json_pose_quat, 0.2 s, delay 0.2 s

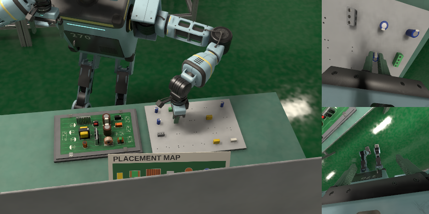R 270 -129 1149, 0 0 -100, 0 -100 0, 110. L 385 456 884, 0 0 -100, -94 -34 0, 14. Base. Camera 1500 529 2267, -64 -8 -76, -19 98 6
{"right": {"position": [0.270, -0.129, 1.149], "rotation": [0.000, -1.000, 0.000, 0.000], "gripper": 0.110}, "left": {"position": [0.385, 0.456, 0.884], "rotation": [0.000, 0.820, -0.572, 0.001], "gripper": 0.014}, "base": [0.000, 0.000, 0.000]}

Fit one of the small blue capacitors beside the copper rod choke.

{"right": {"position": [0.269, -0.129, 1.149]}, "left": {"position": [0.404, 0.427, 0.944], "gripper": 0.000}}
